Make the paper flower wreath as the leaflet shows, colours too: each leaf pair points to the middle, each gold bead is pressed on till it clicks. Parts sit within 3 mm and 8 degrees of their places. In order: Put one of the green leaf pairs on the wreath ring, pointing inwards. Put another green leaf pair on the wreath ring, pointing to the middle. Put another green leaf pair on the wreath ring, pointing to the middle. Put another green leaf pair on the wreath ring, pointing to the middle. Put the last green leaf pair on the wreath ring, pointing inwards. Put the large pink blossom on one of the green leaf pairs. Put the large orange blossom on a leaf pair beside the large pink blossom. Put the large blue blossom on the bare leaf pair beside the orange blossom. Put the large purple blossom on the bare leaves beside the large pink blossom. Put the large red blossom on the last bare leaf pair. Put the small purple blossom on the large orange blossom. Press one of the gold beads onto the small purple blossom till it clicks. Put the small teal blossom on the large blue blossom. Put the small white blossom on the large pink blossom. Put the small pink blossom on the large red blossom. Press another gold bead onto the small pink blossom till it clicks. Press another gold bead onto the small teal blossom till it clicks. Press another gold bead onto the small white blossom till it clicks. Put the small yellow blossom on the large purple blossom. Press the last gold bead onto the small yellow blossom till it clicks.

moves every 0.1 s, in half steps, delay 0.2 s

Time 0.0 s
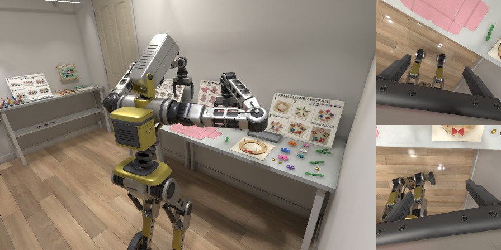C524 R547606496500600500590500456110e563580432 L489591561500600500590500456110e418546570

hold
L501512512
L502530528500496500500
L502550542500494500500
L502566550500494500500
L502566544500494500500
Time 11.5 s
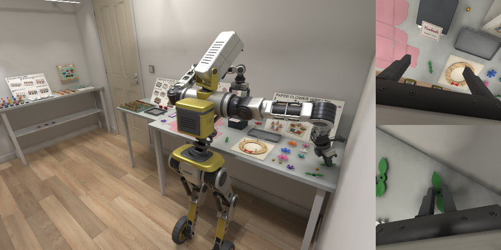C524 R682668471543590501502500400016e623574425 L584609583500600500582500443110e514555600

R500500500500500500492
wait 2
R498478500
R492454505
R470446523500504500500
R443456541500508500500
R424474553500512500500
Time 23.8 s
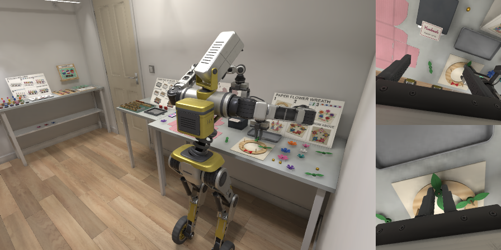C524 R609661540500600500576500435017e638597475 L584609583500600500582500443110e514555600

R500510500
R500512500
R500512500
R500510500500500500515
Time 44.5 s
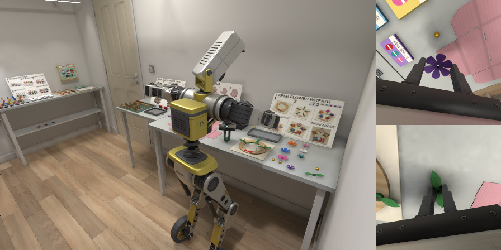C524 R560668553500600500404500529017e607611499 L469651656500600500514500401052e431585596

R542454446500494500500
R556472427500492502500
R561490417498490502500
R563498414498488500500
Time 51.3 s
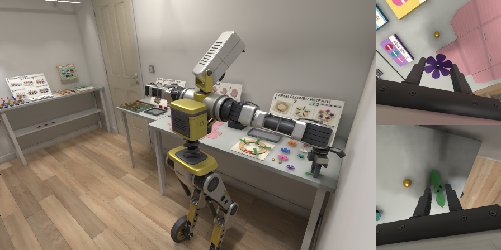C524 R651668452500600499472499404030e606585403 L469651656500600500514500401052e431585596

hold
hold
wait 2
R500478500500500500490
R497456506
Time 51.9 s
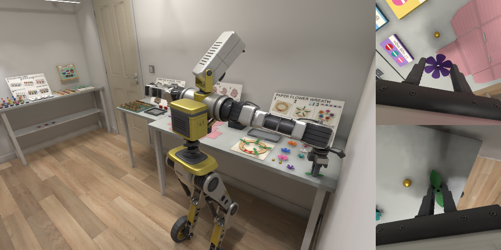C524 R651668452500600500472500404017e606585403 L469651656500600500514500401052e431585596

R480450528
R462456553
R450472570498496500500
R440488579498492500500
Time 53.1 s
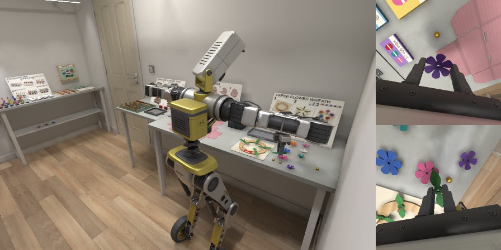C524 R619657489501600500492500400017e616589417 L469651656500600500514500401052e431585596

R421500567500482500500e531518584
R419500565502484500500e524522590
R419500563502484500500
R417500559500482502500
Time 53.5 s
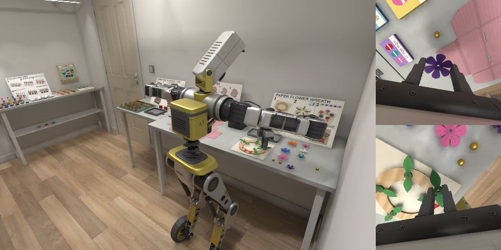C524 R602657504500600499506499400017e624594434 L469651656500600500514500401052e431585596

R424500555500482500500
R434502546500484500500
R449502534500486502500
R464502523500490502500
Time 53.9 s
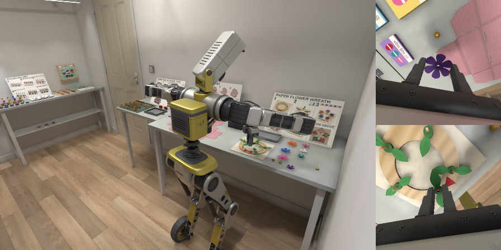C524 R585657517501600500519500402017e626599455 L469651656500600500514500401052e431585596

R481502512
hold
hold
hold
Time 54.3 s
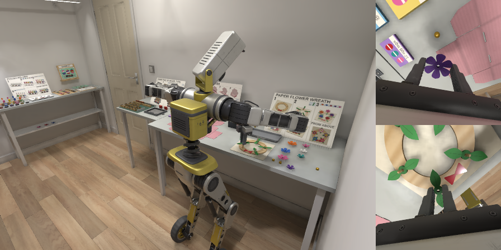C524 R578658521500600500524500403017e625601466 L469651656500600500514500401052e431585596

R500502500
R502506500
R504510500
R502510500
R500510500
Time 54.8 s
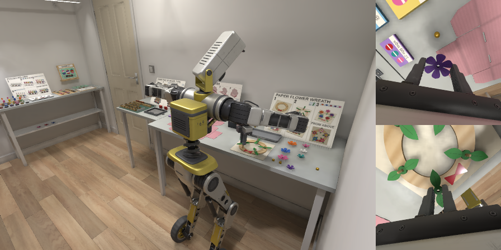C524 R578658521500600500524500403017e625602465 L469651656500600500514500401052e431585596

R500512500
R500512500
R500510500
R500510500
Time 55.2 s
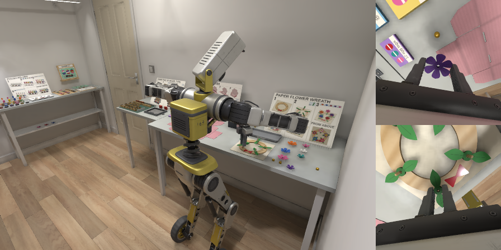C524 R579661521500600500524500403017e624603465 L469651656500600500514500401052e431585596

R500512500
R500512500
R500510500
R500510500
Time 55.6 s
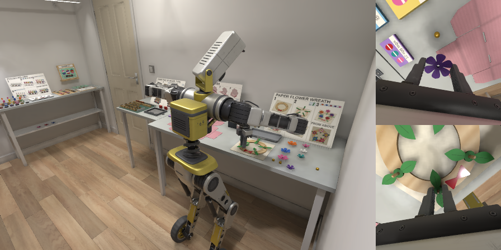C524 R579663521500600500524500403017e624604465 L469651656500600500514500401052e431585596

R500510500
R500508500500500500515
R500504500500500500513
hold
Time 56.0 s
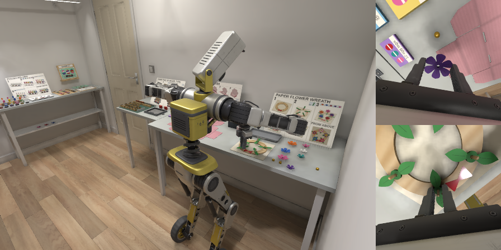C524 R579665521500600500524500403017e624605465 L469651656500600500514500401052e431585596

hold
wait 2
R500476500
R506456498500500500536
R535460481
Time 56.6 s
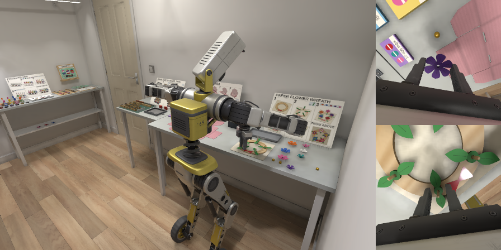C524 R579665521500600500524500403030e624605465 L469651656500600500514500401052e431585596

R565474462
R584486451
R592496446500498500500
R594500446500494498500
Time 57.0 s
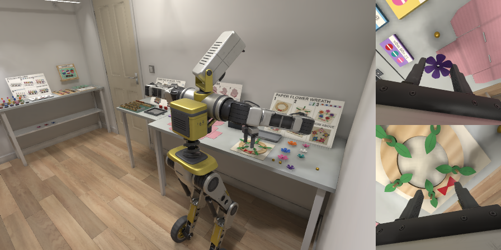C524 R588658515500600500524500403066e626600456 L469651656500600500514500401052e431585596

R594500446500494498500
R592500446500494500500
R592500446500494500500
R584504451500492500500
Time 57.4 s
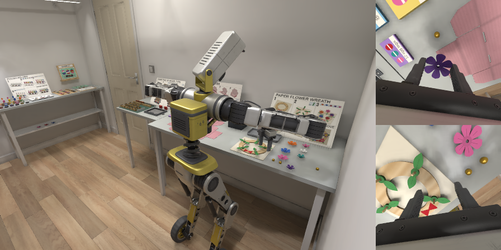C524 R609657503500600500528500404066e624594435 L469651656500600500514500401052e431585596

R573508456
R552514470500494498500
R533516481
R515512491
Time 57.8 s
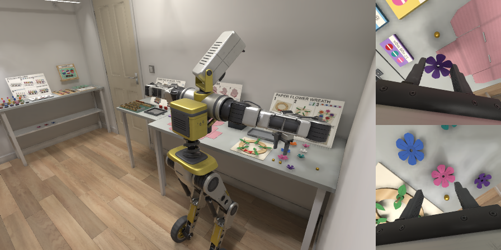C524 R626659493500600500532501405066e620591423 L469651656500600500514500401052e431585596

R506504496498500500500
hold
hold
R500516502
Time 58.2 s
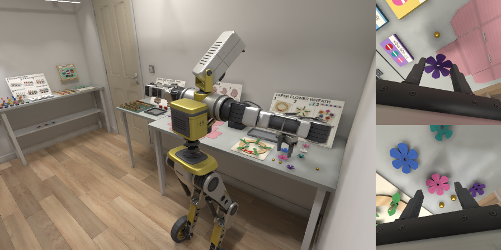C524 R629661491500600500534500406066e619591421 L469651656500600500514500401052e431585596

R500530502e505500508
R500532500e502504506
R500522500e500508504
R500516500e500504500
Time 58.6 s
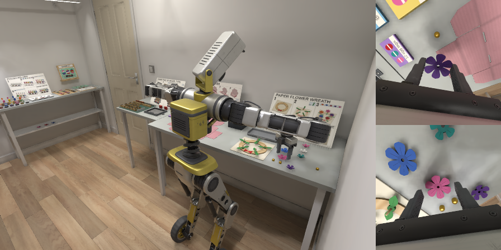C524 R629665492500600500534500406066e619591422 L469651656500600500514500401052e431585596

R500508500
hold
hold
R500500500500500500480
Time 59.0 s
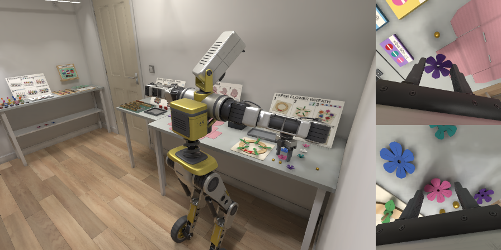C524 R629667492500600500534500406066e620592423 L469651656500600500514500401052e431585596

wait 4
R500500500500500500490
hold
hold
R500480502
R497460506500498500500
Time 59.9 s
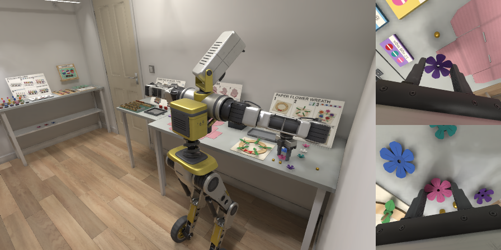C524 R629667492500600500534500406052e620592423 L469651656500600500514500401052e431585596

R486450527500494500500
R476454552500488500500
R468470575500480500500
R463486585500474500500
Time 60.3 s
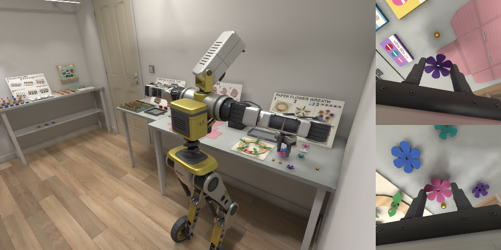C524 R628660494500600500535500406052e620591424 L469651656500600500514500401052e431585596

R461496588500472500500
R461500588500472500500
R459500590500472500500e512508593
R461500588502474500500e506502592
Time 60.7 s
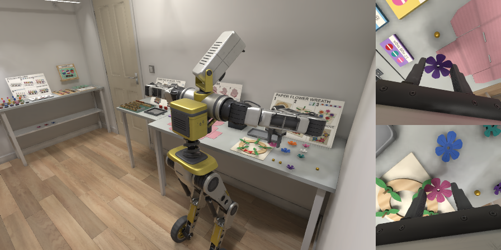C524 R620656512500600500552500414052e626593440 L469651656500600500514500401052e431585596

R465500581502474500500
R468502571502474502500
R476502552500478500500
R483502536500486500500
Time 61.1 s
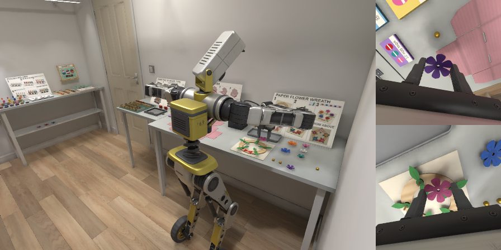C524 R612656531500600500568500427052e627594460 L469651656500600500514500401052e431585596

R492502519
R499500506502498500500
R500500500
hold
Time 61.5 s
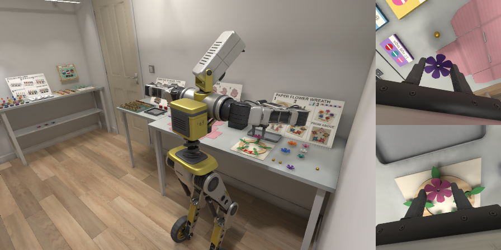C524 R608657539500600500576500435052e626595470 L469651656500600500514500401052e431585596

hold
R500504498
R500508498
R502510498
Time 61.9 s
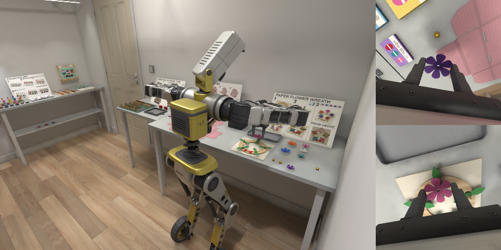C524 R608657539500600501576500435052e626595469 L469651656500600500514500401052e431585596

R502510500
R500510500
R500510500498498500500
R500510500
